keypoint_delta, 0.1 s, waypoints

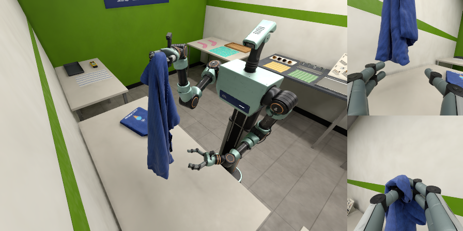R -62 225 545, -36 -20 -91, -93 0 37, 0, tips 0 -4 146, 12 7 147, -12 6 147. L 97 829 543, -99 -10 0, 0 1 100, 83, tips 0 50 146, 12 -50 147, -12 -50 147. Base. Camera 1895, 0 67 75, 100 0 0

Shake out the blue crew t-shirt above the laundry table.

R501499492501500500501500499t500532478i500474486m500475486 L496498486501502496500502505t500497500i500502500m500502500 B500500500
